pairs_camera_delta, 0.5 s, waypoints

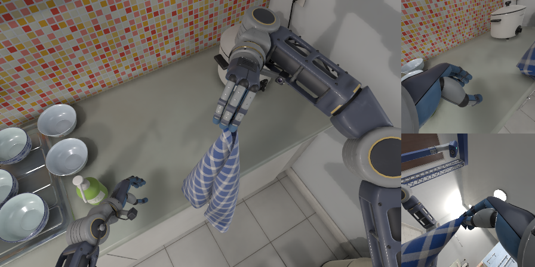R 49 -16 418, -38 92 10, -2 10 -100, 0, tips 11 38 105, 18 40 105, 3 41 106, -10 39 103. L -179 180 784, 56 24 79, 29 84 -46, 40, tips 12 -13 104, 18 -65 105, 4 -65 105, -11 -66 102. Camera 1759, 0 -48 -88

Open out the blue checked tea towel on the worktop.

R: position x=+10 y=+6 z=-3 rotation rx=+1.0 ry=-2.4 rz=-2.0 thumb thumb_x=+9 thumb_y=+42 thumb_z=-29 index index_x=-4 index_y=-25 index_z=-16 middle middle_x=+2 middle_y=-13 middle_z=-8 ring ring_x=+0 ring_y=+0 ring_z=+0 | L: position x=+0 y=+0 z=+0 grip=-1 thumb thumb_x=+0 thumb_y=+0 thumb_z=+0 index index_x=+0 index_y=+0 index_z=+0 middle middle_x=+0 middle_y=+0 middle_z=+0
